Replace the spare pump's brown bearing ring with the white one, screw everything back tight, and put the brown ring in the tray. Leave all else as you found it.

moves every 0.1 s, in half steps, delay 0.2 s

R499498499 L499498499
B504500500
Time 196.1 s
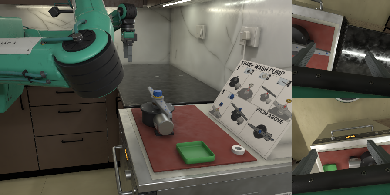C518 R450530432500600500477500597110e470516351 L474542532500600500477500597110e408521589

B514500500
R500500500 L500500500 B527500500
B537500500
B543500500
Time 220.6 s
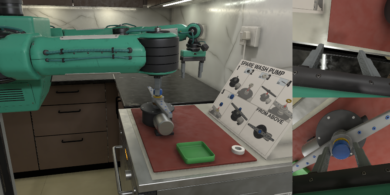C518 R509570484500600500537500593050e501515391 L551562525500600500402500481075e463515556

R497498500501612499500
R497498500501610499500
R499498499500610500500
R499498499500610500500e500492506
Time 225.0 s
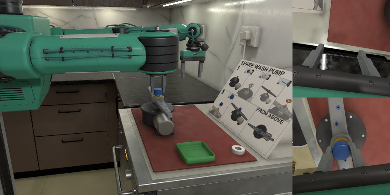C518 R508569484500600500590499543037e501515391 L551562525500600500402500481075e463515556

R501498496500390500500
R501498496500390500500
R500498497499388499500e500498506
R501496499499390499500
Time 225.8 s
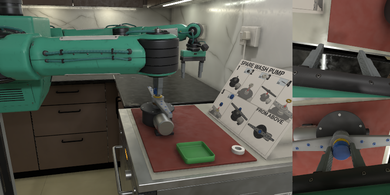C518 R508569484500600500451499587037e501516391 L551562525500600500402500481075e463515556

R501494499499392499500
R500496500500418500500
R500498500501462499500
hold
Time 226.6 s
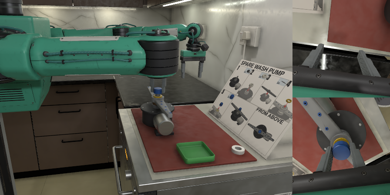C518 R509568484500600500404500527037e501516391 L551562525500600500402500481075e463515556

R498480422500512500500
R498490391500532500500e485492398
R497498374499552501500 L494498494500500500504
R497508368499568501500 L480498486
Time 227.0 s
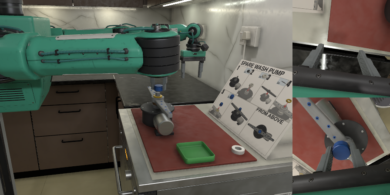C518 R509563470501600500407501538037e500514377 L551562525500600500402500481075e463515556

R499518370499576501500 L463496472500500500497
R497528371499582501500 L440496450
R497534377500584500500 L424492429
R496544381500580500500 L412490419
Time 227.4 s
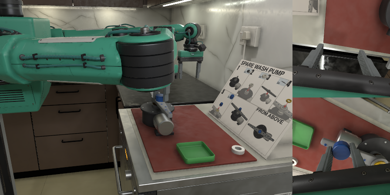C518 R509567442500600500440500580037e491516350 L544562518500600500402500481076e461516561

R496556387500576500500e440520410 L404490415
R498570397499562501500 L404496415
R499580409500546500500 L409500416
R499588432500526500500 L420506424
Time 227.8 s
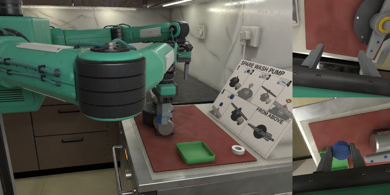C518 R509579417500600500491500600037e478521330 L526560500501600501402501481076e459516565

R498584459 L432508436
R497568483 L449512455
R497550497 L462514471
R497532503 L476516485
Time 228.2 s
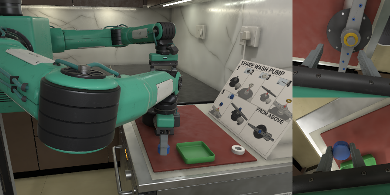C518 R509597407500600500502500600037e471527323 L511562486500600501402500481076e460517563

R496520501499500499523 L487516493
R499508501
R499502501500500500500 L497502500
hold
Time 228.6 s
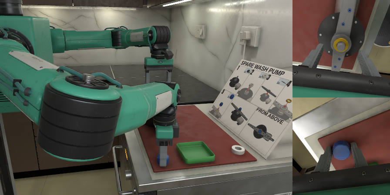C518 R509602407500600500502500600060e472529323 L509565484500600500402500481076e460519563

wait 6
R497496503 L496498504
hold
L497498503
R497498503
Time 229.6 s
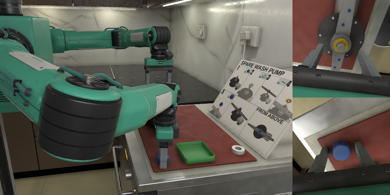C518 R509602407500600500502500600060e472529324 L508566484500600500402500481076e460519563

hold
L499502501
L497516503
L497534503
L497544503
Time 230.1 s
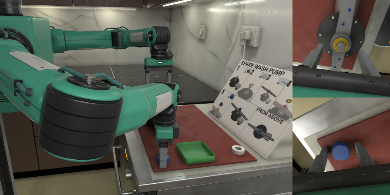C518 R509602407500600500502500600060e472529324 L509566484500600500402500481076e460520563

L496544501
L494534500
L497522500
L497512500
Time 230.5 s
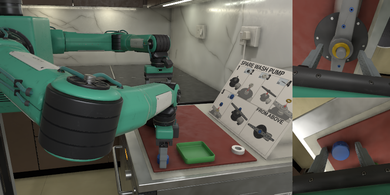C518 R509602407500600500502500600060e472529324 L508575484500600500402500481076e460525564

hold
hold
L497498503500500500460
L499498501500500500460
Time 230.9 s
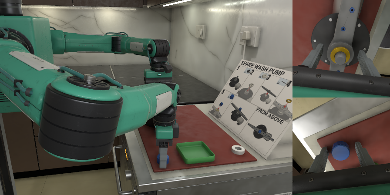C518 R509602407500600500502500600060e472529324 L508578484500600500402500481076e460526563

L497498500500500500460
L497498500500500500460
L496498501500500500490
L496498501499500499490
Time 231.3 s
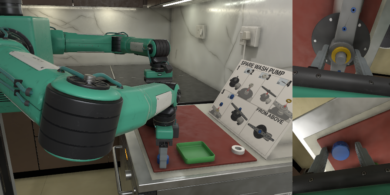C518 R509602407500600500502500600060e472529324 L508578484500600500402500481054e460525563

L496498501499500499490
L496498501500500500500
hold
hold
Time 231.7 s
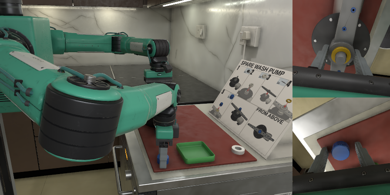C518 R509602407500600500502500600060e472529324 L508578484500600500402500481054e459526564

hold
L497478500
L497460500
L499446501
R497494500 L500442503
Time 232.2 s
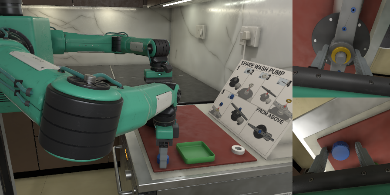C518 R509602407500600500502500600060e472529324 L508575484500600500402500481054e460524563

R499480501 L510436510
R497462503 L521438521
R497440511e507478504 L543444545
R496426521e514470511 L564454566
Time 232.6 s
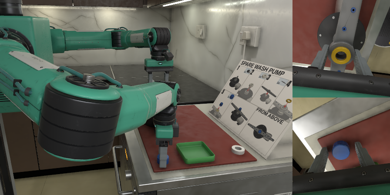C518 R509600407500600500502500600060e471528323 L510563485500600500402500481054e460517563

R499412547 L576466577
R499408572500500500506 L576478577
R499414592 L577488578
R498426605500500500496 L579494580
